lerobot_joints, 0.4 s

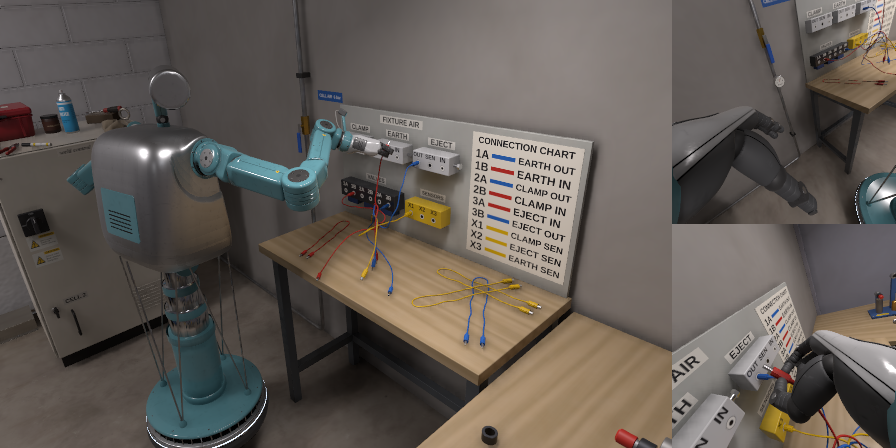R joints -18 80 39 125 25 -90 147, 466 -575 373, 87 -18 -46, -23 -97 -6, 1, tips 18 35 106, 19 56 108, 6 45 62. L joints -20 54 49 128 101 -87 1, 307 349 230, -17 -38 -91, -91 42 0, 96, tips 15 12 123, 21 -106 124, 4 -106 125. Torso joints 316. Base. Camera -813 -1308 790, 73 55 -41, 58 -81 -6
{"right_j1.pos": -17.8, "right_j2.pos": 79.8, "right_j3.pos": 39.4, "right_j4.pos": 124.6, "right_j5.pos": 25.3, "right_j6.pos": -89.6, "right_j7.pos": 146.6, "right_grip.pos": 1, "right_thumb_x.pos": 18.1, "right_thumb_y.pos": 34.7, "right_thumb_z.pos": 105.9, "right_index_x.pos": 18.8, "right_index_y.pos": 56.4, "right_index_z.pos": 107.9, "right_middle_x.pos": 6.3, "right_middle_y.pos": 45.2, "right_middle_z.pos": 62.4, "left_j1.pos": -20.3, "left_j2.pos": 54.2, "left_j3.pos": 48.7, "left_j4.pos": 128.2, "left_j5.pos": 100.8, "left_j6.pos": -86.5, "left_j7.pos": 1.4, "left_grip.pos": 100, "left_thumb_x.pos": 15.2, "left_thumb_y.pos": 12.0, "left_thumb_z.pos": 123.1, "left_index_x.pos": 21.2, "left_index_y.pos": -105.7, "left_index_z.pos": 124.2, "left_middle_x.pos": 4.1, "left_middle_y.pos": -106.2, "left_middle_z.pos": 125.3, "t1.pos": 316.5, "forward.pos": 0.0, "left.pos": 0.0, "turn_left.pos": 0.0}

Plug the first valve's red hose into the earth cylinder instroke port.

{"right_j1.pos": -26.3, "right_j2.pos": 102.0, "right_j3.pos": 34.1, "right_j4.pos": 117.0, "right_j5.pos": 36.8, "right_j6.pos": -87.0, "right_j7.pos": 164.6, "right_grip.pos": 0, "right_thumb_x.pos": 19.3, "right_thumb_y.pos": 43.9, "right_thumb_z.pos": 101.8, "right_index_x.pos": 20.5, "right_index_y.pos": 47.1, "right_index_z.pos": 102.5, "right_middle_x.pos": 6.3, "right_middle_y.pos": 44.5, "right_middle_z.pos": 62.6, "left_j1.pos": -20.3, "left_j2.pos": 54.2, "left_j3.pos": 48.5, "left_j4.pos": 128.1, "left_j5.pos": 100.7, "left_j6.pos": -86.4, "left_j7.pos": 1.3, "left_grip.pos": 100, "left_thumb_x.pos": 15.2, "left_thumb_y.pos": 12.0, "left_thumb_z.pos": 123.1, "left_index_x.pos": 21.2, "left_index_y.pos": -105.7, "left_index_z.pos": 124.2, "left_middle_x.pos": 4.1, "left_middle_y.pos": -106.2, "left_middle_z.pos": 125.3, "t1.pos": 317.4, "forward.pos": 0.0, "left.pos": 0.0, "turn_left.pos": 0.0}
